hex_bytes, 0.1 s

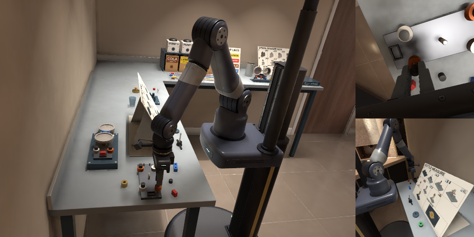R -2 622 774, 0 100 0, -20 0 98, 15. Base. Camera 676, 5 43 90, 99 -11 0

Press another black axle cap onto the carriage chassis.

80080080D800800800FFF800800800
